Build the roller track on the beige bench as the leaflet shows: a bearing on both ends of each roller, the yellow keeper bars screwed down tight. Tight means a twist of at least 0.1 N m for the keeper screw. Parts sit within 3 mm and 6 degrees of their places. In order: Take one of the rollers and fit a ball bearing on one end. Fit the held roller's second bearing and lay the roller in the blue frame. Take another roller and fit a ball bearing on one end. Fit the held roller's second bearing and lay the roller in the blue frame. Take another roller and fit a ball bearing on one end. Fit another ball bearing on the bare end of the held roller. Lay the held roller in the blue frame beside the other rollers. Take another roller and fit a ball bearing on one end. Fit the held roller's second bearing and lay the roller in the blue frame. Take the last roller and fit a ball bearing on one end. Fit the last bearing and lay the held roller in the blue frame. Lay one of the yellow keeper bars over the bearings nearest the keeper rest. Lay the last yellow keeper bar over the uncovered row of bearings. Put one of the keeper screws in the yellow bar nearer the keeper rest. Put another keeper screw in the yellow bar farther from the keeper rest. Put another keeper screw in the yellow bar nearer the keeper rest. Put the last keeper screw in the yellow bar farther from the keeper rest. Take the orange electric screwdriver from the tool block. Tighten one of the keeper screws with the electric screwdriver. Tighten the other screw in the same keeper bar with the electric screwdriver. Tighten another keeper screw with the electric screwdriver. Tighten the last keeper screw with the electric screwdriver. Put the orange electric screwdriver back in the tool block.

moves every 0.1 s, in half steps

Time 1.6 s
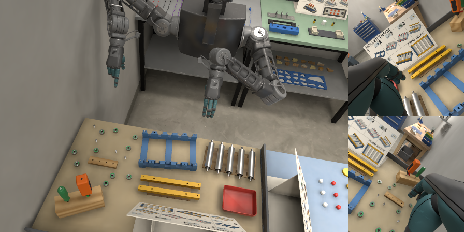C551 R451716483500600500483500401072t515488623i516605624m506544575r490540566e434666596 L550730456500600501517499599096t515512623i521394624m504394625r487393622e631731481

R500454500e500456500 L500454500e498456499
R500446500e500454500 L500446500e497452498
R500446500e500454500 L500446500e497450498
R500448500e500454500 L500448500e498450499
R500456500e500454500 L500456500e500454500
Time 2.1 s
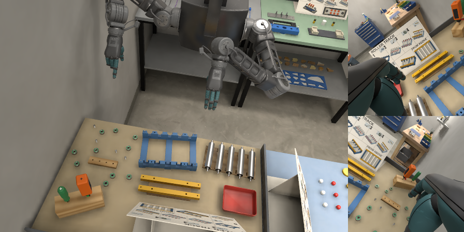C551 R451703483499600500483500401072t515488623i516605624m506544575r490540566e434654596 L550717456500600500517500599096t515512623i521394624m504394625r487393622e631719480

R500454500e500454500 L500454500e500454500
R500454500e500454500 L500454500e500454500
R500456500e500454500 L500456500e500456500
R500458500e500456500 L500458500e500456500
R500458500e500456500 L500458500e500458500
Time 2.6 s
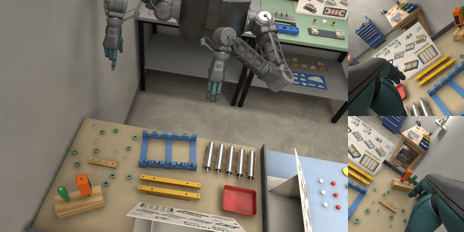C551 R451692483499600500483500401072t515488623i516605624m506544575r490540566e434643596 L550706456500600501517499599096t515512623i521394624m504394625r487393622e631708480

R500454500e500456500 L500454500e500456500
R500456500e500456500 L500456500e500456500
R500458500e500456500 L500458500e500456500
R500456500e500456500 L500456500e500456500
R500456500e500456500 L500456500e500456500
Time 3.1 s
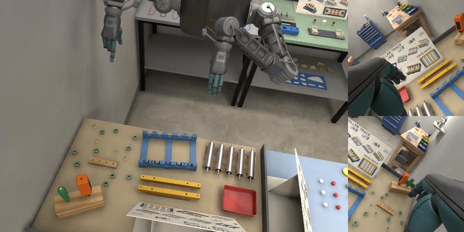C551 R451680483499600500483500401072t515488623i516605624m506544575r490540566e434631596 L550694456500600501517499599096t515512623i521394624m504394625r487393622e631697480

R500456500e500456500 L500456500e500456500
R500456500e500456500 L500456500e500456500
R500456500e500456500 L500456500e500456500
R500458500e500456500 L500458500e500456500
R500456500e500456500 L500456500e500456500
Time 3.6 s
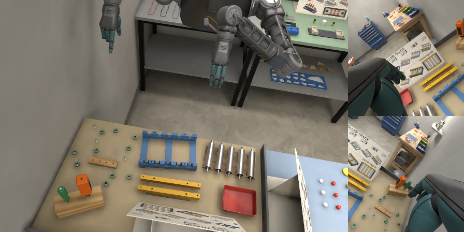C551 R451669483500600500483500401072t515488623i516605624m506544575r490540566e434620596 L550683456500600501517499599096t515512623i521394624m504394625r487393622e631685480

R500456500e500456500 L500456500e500456500
R500456500e500456500 L500456500e500456500
R500458500e500456500 L500458500e500456500
R500456500e500456500 L500456500e500456500
R500456500e500456500 L500458500e500458500
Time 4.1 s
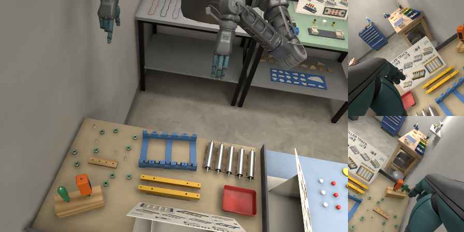C551 R451659483500600500483500401072t515488623i516605624m506544575r490540566e434609596 L550673456500600501517499599096t515512623i521394624m504394625r487393622e631674480

R500456500e500456500 L500456500e500456500
R500458500e500456500 L500456500e500456500
R500456500e500456500 L500454500e500456500
R500456500e500456500 L500456500e500456500
R500456500e500456500 L500456500e500456500
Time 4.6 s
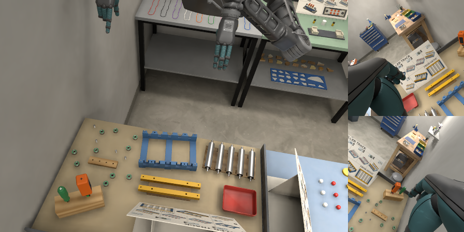C551 R451647483499600500483500401072t515488623i516605624m506544575r490540566e434598596 L550661456500600501517499598096t515512623i521394624m504394625r487393622e631663480

R500458500e498458499 L500460500e502458501
R500464500e498458499 L500464500e503460502
R500472500e498462499 L500472500e503466502
R500482500e500472500 L500480500e503476502
R500488500 L500490500
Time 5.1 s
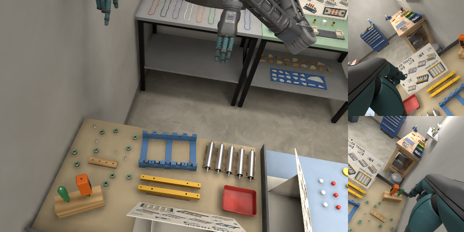C551 R451640483500600500483500401072t515488623i516605624m506544575r490540566e433588596 L550654456500600501517499599096t515512623i521394624m504394625r487393622e631654481

hold
hold
R500498500
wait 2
B502500500
B509500498
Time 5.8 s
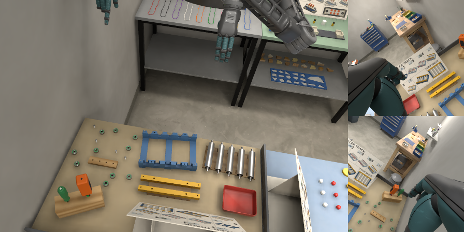C551 R450639483500600500483500401072t515488623i516605624m506544575r490540566e433588596 L550654456500600501517499599096t515512623i521394624m504394625r487393622e631654480

B520500496
B532500493
B542500491
B551500488
B559501487
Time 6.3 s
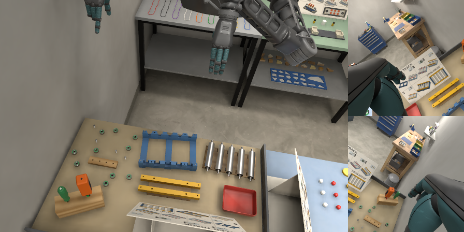C551 R444639468500600500480500402072t515488623i516605624m506544575r490540566e431588583 L543654438500600501520499598096t515512623i521394624m504394625r487393622e626654462

B565502486
L501498498 B570503485
B572503484
B572504484
B569504485
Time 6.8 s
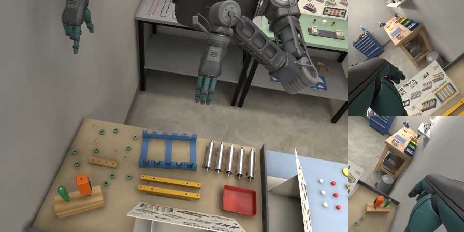C551 R433639439500600500475500403072t515488623i516605624m506544575r490540566e426588555 L530653403500600500525499597096t515512623i521394624m504394625r487393622e614654424

B566505486
B560506487
B553506488
B545504490
B535503492
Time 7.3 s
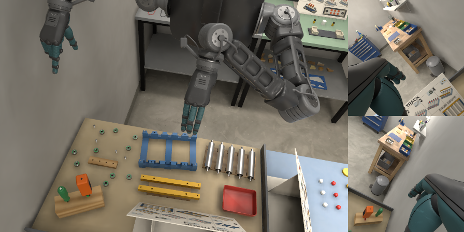C551 R424639416500600500470500404072t515488623i516605624m506544575r490540566e422588532 L520653377500600500530499596096t515512623i521394624m504394625r487393622e604654393

B524503494
B512502497
hold
hold
hold
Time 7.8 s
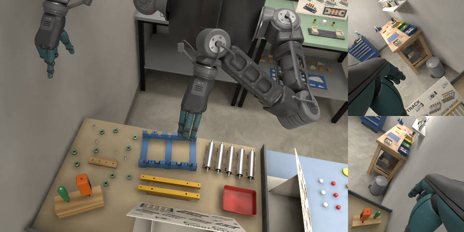C551 R423639413500600500470500405072t515488623i516605624m506544575r490540566e421588527 L518653373500600501530499595096t515512623i521394624m504394625r487393622e602654386

hold
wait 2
L500502500
L500508500501504498500
L500516503504506498500e502516504
L500526503504510498500e501528508
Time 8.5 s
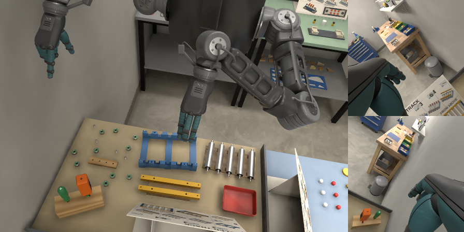C551 R423639413500600500470500405072t515488623i516605624m506544575r490540566e421588527 L518656373501600502533498594096t515512623i521394624m504394625r487393622e602655386

L499534504505514496500e503534510
L501542506506516495500e506538512
L503550507508520496500e510548517
L503558510508522496500e509554521
L503566512509526494500e511558525
